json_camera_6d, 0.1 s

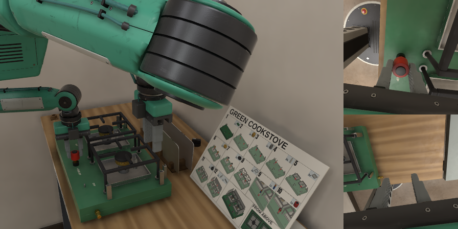R -47 67 788, -3 90 43, 48 38 -79, 40. L -337 134 1127, -3 91 42, 92 -14 37, 29. Base. Camera 717, 3 -91 -42
{"right": {"position": [-0.047, 0.067, 0.788], "rotation": [0.878, -0.183, 0.442, 0.478, 0.385, -0.790], "gripper": 0.040}, "left": {"position": [-0.337, 0.134, 1.127], "rotation": [-0.398, -0.400, 0.826, 0.917, -0.145, 0.372], "gripper": 0.029}, "base": [0.000, 0.000, 0.000]}

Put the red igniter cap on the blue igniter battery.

{"right": {"position": [-0.047, 0.067, 0.788], "rotation": [0.878, -0.183, 0.443, 0.478, 0.384, -0.790], "gripper": 0.040}, "left": {"position": [-0.338, 0.138, 1.128], "rotation": [-0.398, -0.400, 0.826, 0.917, -0.144, 0.372], "gripper": 0.000}, "base": [0.000, 0.000, 0.000]}
